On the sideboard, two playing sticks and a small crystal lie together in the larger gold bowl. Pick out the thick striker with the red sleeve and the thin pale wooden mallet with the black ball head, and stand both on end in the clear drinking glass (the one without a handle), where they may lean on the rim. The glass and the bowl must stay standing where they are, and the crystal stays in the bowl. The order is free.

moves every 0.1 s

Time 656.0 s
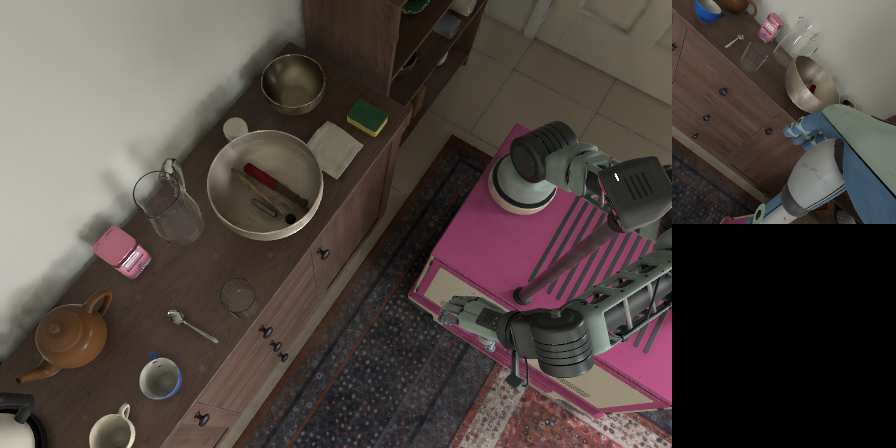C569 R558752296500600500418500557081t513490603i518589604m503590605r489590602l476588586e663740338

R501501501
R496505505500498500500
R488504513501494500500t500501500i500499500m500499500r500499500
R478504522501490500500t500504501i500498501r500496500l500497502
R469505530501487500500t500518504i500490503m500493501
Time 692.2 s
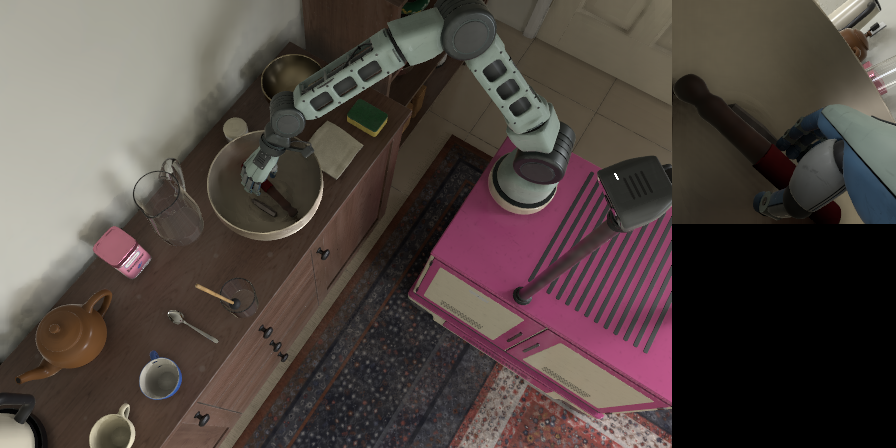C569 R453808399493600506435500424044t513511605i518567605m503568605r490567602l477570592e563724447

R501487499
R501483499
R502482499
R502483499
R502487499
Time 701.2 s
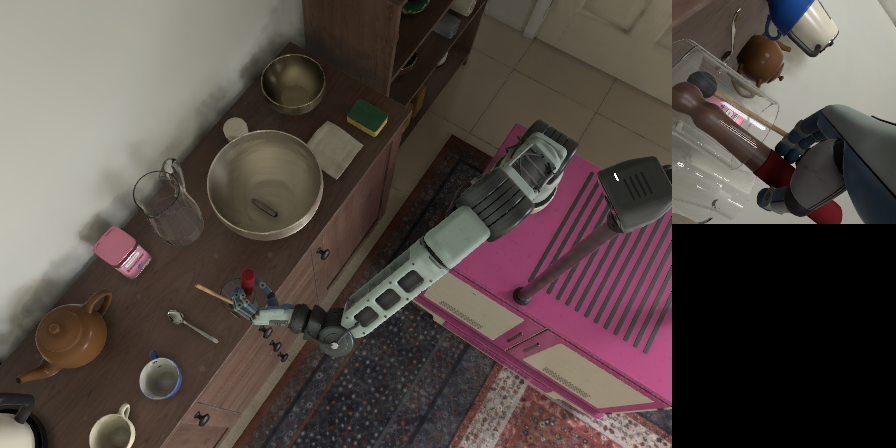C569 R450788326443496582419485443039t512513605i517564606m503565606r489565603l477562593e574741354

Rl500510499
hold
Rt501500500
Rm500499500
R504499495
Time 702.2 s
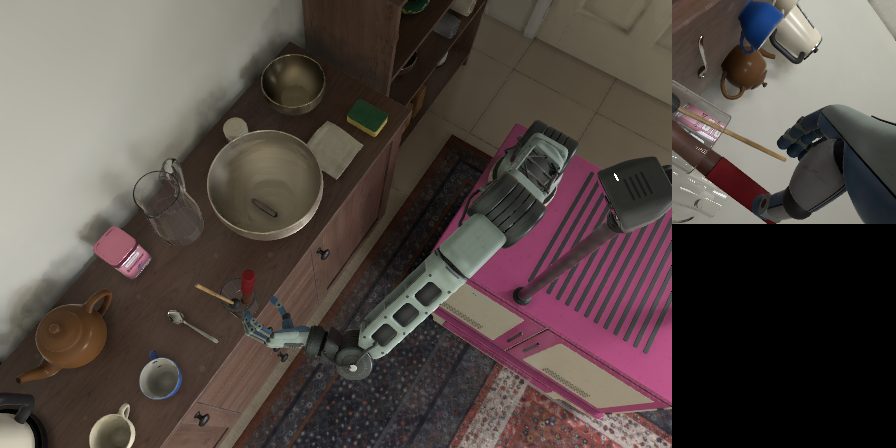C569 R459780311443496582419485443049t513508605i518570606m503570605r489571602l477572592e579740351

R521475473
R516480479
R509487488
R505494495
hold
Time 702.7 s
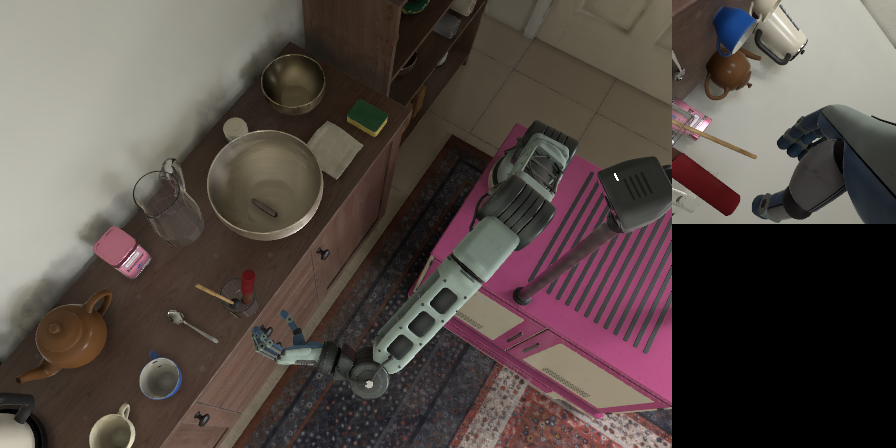C569 R465773303443496582419485443049t513508605i518570606m503570605r489571602l477572592e583739349

hold
R501500500
hold
hold
hold
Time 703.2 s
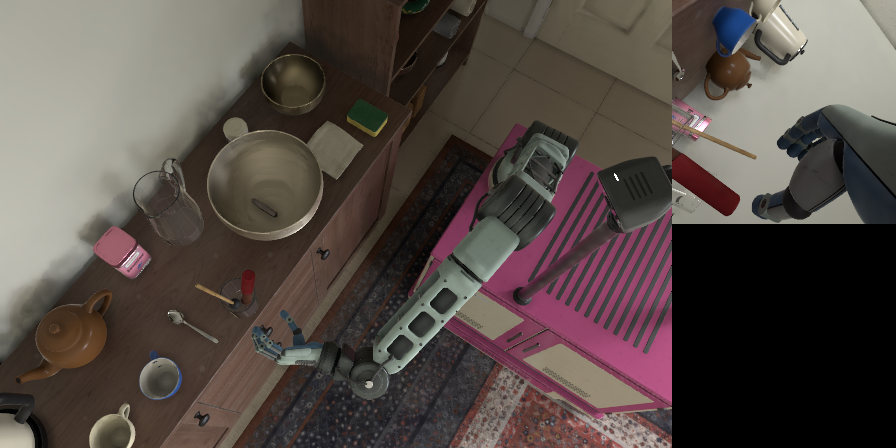C569 R465773303443496582419485443049t513508605i518570606m503570605r489571602l477572592e583739349

hold
hold
hold
hold
hold
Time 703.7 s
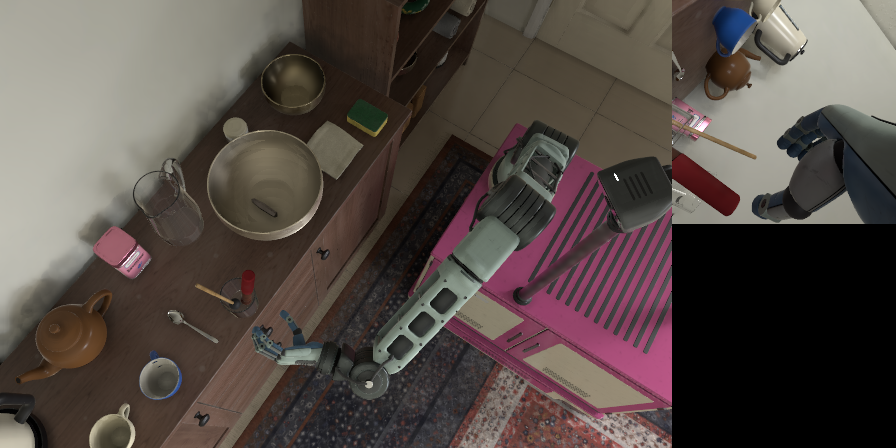C569 R465773303443496582419485443049t513508605i518570606m503570605r489571602l477572592e583739349

done
